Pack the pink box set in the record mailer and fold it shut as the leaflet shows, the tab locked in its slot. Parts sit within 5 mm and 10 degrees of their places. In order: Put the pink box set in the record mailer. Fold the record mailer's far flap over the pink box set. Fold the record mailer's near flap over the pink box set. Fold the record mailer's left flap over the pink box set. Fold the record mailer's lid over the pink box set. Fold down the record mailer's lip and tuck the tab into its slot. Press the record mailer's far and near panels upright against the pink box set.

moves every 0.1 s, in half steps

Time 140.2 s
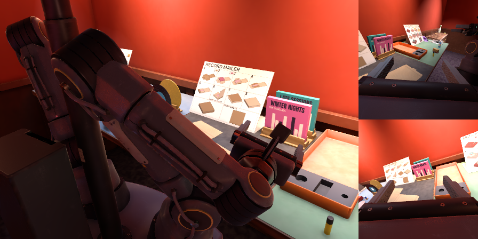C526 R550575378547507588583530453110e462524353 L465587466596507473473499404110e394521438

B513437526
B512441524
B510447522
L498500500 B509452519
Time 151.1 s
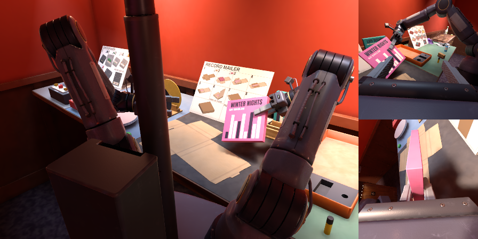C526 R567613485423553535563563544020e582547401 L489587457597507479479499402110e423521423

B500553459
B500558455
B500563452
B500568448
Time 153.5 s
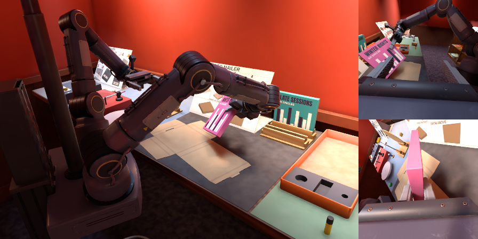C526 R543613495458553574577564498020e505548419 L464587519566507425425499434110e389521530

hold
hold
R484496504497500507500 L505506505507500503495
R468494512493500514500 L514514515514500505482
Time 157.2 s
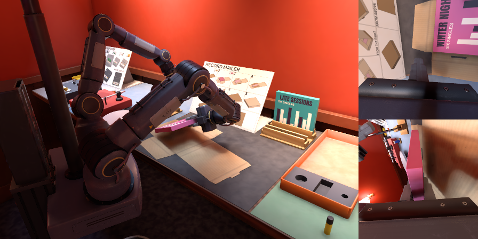C526 R500634517425540553523590464020e503559442 L498622563543589487421531447000e413527540

R498512500
R500514502
R500512500500498502500
R500508500
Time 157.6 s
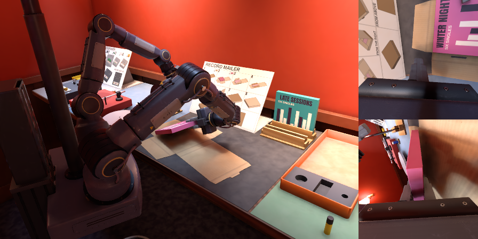C526 R500637518425540552523590464020e504561443 L498622563543589487421531447000e413527540

R498506499500500500514
R500500498500500500510
R498498499500500500500
hold
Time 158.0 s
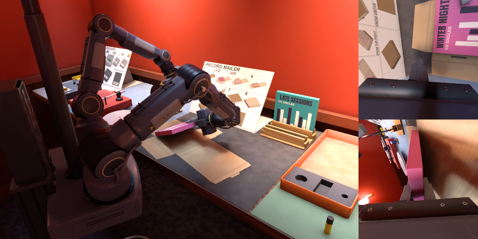C526 R500638518425541551523590463020e504562444 L498622563543589487421531447000e413527540

hold
hold
R500498498500500500506
hold
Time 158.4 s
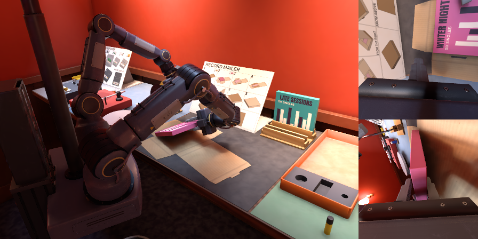C526 R500638518425541552523590463031e504562444 L498622563543589487421531447000e413527540

R499500496498500499522
R501500496497500497500
R501500494495500495514
R503502493492500494500
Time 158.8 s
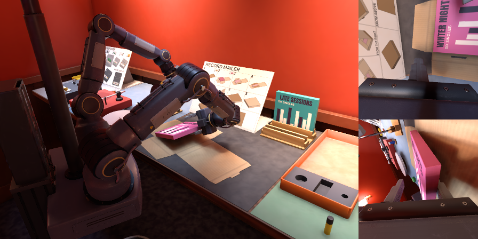C526 R500638517426544551525588461065e504561444 L498622563543589487421531447000e413527540

R503506493490500494505
R504510491486500491500
R505514488483500490500
R507516486480500486500
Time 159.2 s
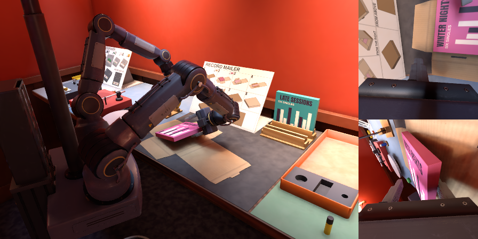C526 R501641516429553545530582452070e501559446 L498622563543589487421531447000e413527540

R508520484478500485500
R508520482478500485500
R509518479480500486500
R513514476488500491500
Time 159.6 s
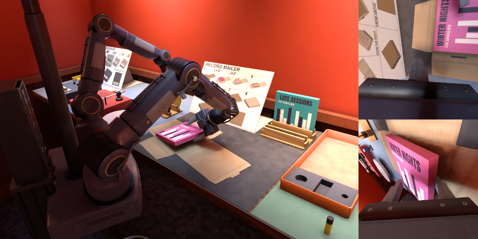C526 R503645512435566537538571441070e498557449 L498622563543589487421531447000e413527540

R516508474
R519502469
R517498467500498500500
R509490467501494496500
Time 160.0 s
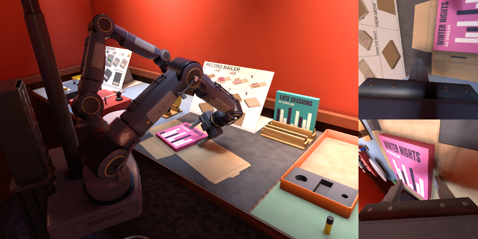C526 R507646507435567536539570440070e499556447 L498622563543589487421531447000e413527540

R499484469502488491503
R483478473503478485500
R470476476503472479497
R462474478505468476500
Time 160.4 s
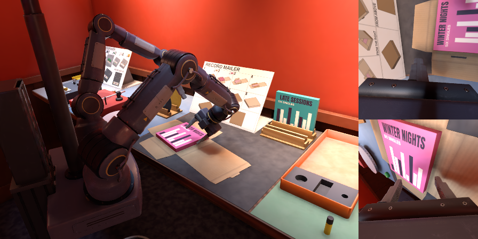C526 R503642502439574527556565449073e495550445 L498622563543589487421531447000e413527540

R464474478505468476492
R464476478505468476500
R462480478505468476500
R463484482503468477500
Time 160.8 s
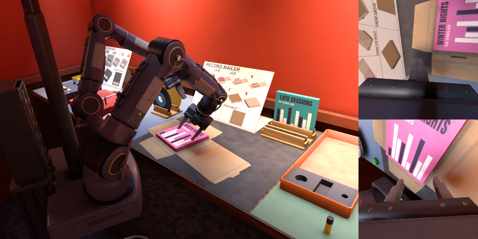C526 R496637497447583517576556466065e486540444 L498622563543589487421531447000e413527540

R463488484503468477500 L499500496
R461492484505468476500 L507504494502500501500
R459496485505466476503 L518512490503500505500
R458500489505468476500 L534520486506498509500
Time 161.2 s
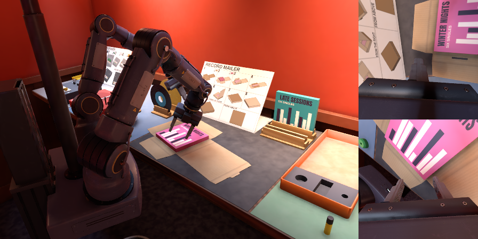C526 R488636495459591508590542487065e477533442 L500624562541590488420530448000e416528540

R459504491505468478500 L543530484507496513500
R457510492505468478496 L551534480510496514500
R457514494505468476495 L553536479510498514500
R457516494505468476500 L551534480510498514500
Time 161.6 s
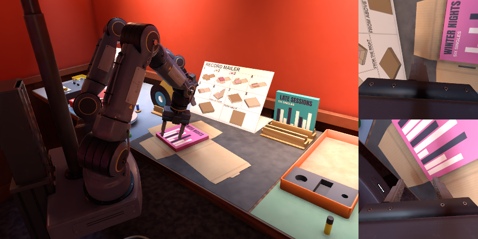C526 R480639494473596503596526510063e468529442 L511631558532595495418525448000e429532538

R455516494505468476500 L551534480510496514500
R456514496505468476500 L552534477510496514500
R456514496505468476500 L552534477509496512500
R456514496505468476500 L553536479507496513500
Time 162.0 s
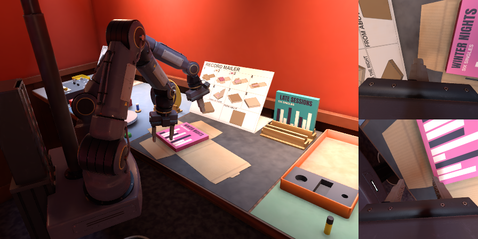C526 R471642494489599502594510533063e458526443 L522639554522597501418520447000e444538532

R458516498505470476500 L551534480507496513500
R458514498505470476500 L549534480510498514500
R462512497503472479500 L543528482509498512500
R470508497503478485500 L532520486506498509500
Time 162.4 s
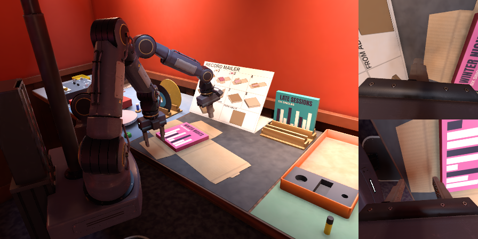C526 R463645493504600504586494551063e447524445 L531645550513599507417515446000e458547526

R481506498502486491500 L520512489503498505500
R492502500501494496500 L509506496
hold
hold
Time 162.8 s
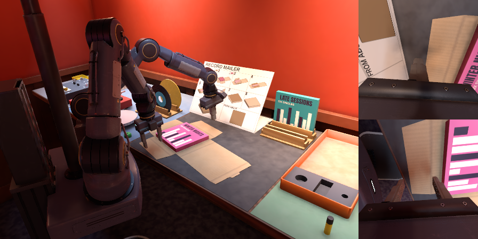C526 R461646494507600504583492555063e443525446 L533647550511599508417514446000e461550524

hold
hold
R500526498499500502500 L498520499
R500548498497500505500 L495538497
R502548500 L493542497498498500500
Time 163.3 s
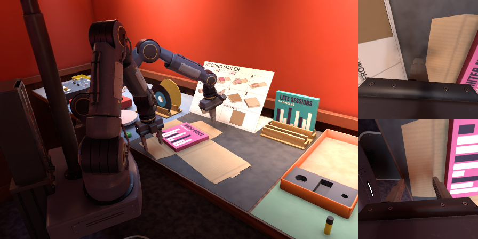C526 R461651493505600503583494555063e445527450 L533651550511599508417514446000e462552525

R502528501500500502500 L495526497498498500500
R502516500 L495516495499500502500
R502510500 L495510495497500505500
R502506501 L495506497496500507500
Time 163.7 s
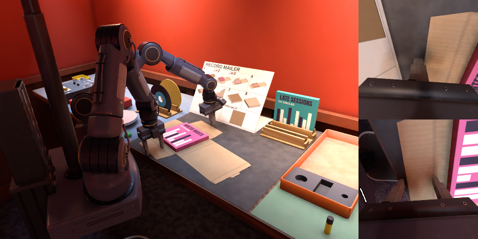C526 R462655494504600503583495555063e447530453 L532655549509599506417511445000e464555525

R505506503 L495506495496500507500
R507504504 L492504494496500507500
R510504508 L489504490494500508500
R510500508 L490500492494500510500
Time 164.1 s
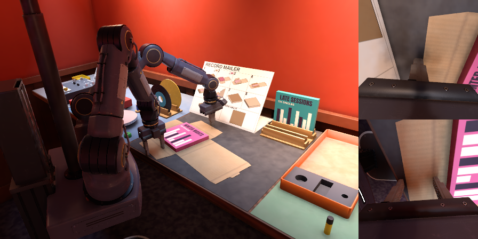C526 R462656494503600502583496555065e448530454 L531656549505600503417505445000e465557526

R510498506503500497497 L492496494494500510500
R504492501 L495490497
R504484501 L495484495
R504474501 L494476493
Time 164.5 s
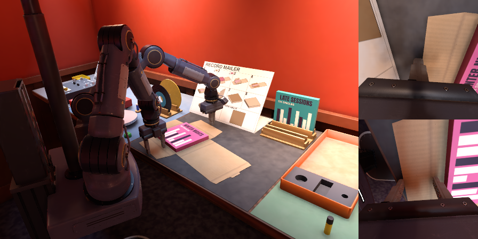C526 R463654495503600502583496555065e448530453 L531654549501600501417501445000e465558527

R505468503 L492468492
R507464504 L489464490
R510462506 L488462491
R514462507 L485462489e482476502
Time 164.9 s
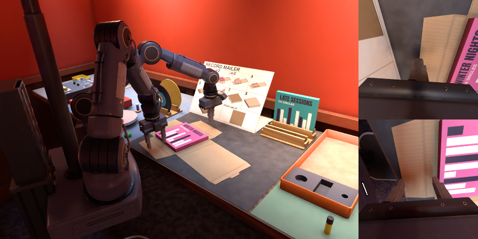C526 R465648496504600503583495555062e447527449 L529648547500600500417501445000e462553526

R517462510 L481462488
R519466510 L478464485
R519470512 L477468483
R516480508 L482478486
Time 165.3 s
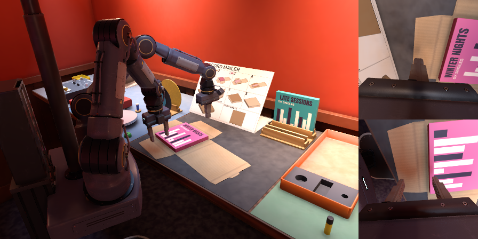C526 R469641498504600503583495555062e449525445 L525641545501600500417501445000e457546525

R512488507 L488488491
R507494503 L492494494
hold
R498498499
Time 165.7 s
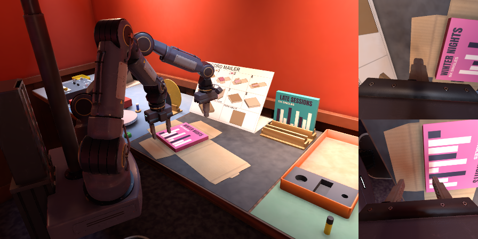C526 R471639500504600503583495555062e449525445 L523639544500600500417500445000e456544525

hold
hold
hold
R490506492 L507506504501500498500
R480516486 L517516510505500495500
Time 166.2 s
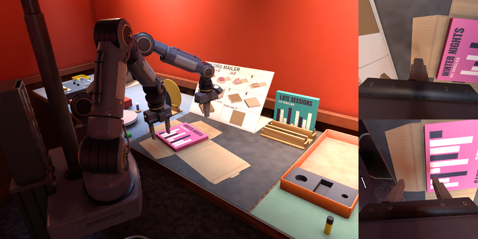C526 R470640499504600503583495555062e449525445 L525640544501600501417502445000e456545525

R465532475 L529534520508500490500
R455546467 L539546524509500486500
R458550471 L532548521507500488500
R473546480 L520544514
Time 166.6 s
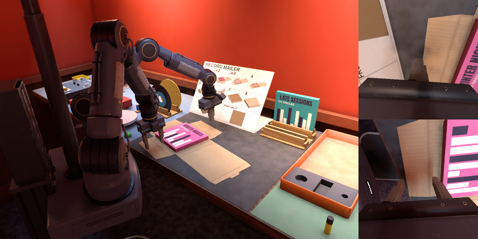C526 R462649494504600503583495555062e446526448 L531650549509599506417511445000e461551525

R485538489 L508534506
R495526495 L502522500500500500500
R498516499 L499514496499500502500
R500512498 L497512497496500507500
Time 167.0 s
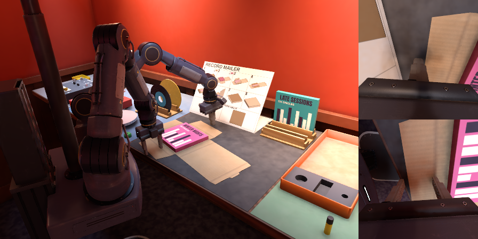C526 R461655493504600503583495555062e445529452 L532655549507600505417509445000e463555526

R500510500 L498510499494500508500
R500510498 L498508499494500508500
R500508500 L497508497496500507500
R500512500 L497510497496502507500
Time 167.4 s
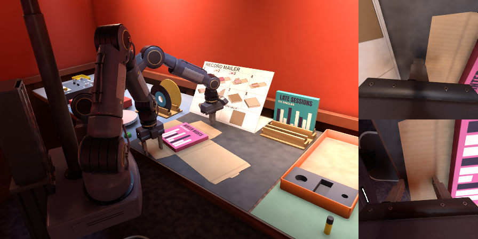C526 R461656493504600503583496555062e446530453 L532656549502600502417503445000e465559528

hold
L497510497499500502500
hold
hold
R504508501 L497506495
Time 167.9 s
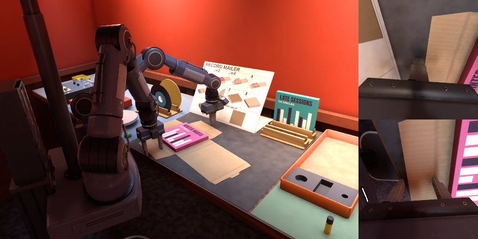C526 R461656493503600502583497555062e447530454 L532656549501600501417501445000e466560528

R507504503 L494504493
R509502504 L492502492
R510502506 L488502491
R512502507 L488500491
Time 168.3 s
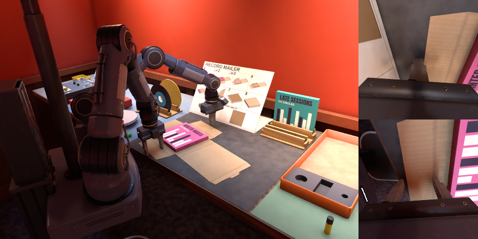C526 R461656494502600502583497555064e447530453 L531656549501600501417501445000e465559528

R512500505 L490500492
R510498506 L494498493
R504494501 L495494495
R502488500 L495488495
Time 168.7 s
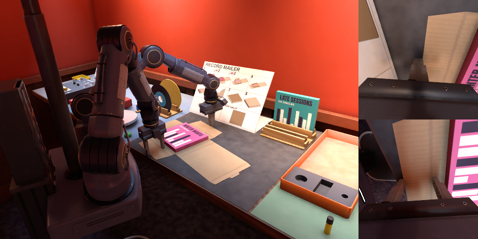C526 R463655494503600502583496555064e447530454 L530656548501600501417501445000e465558527

R502482501 L495482495
R502478501 L494478493
R504476501 L494476493
R502482501 L495482495
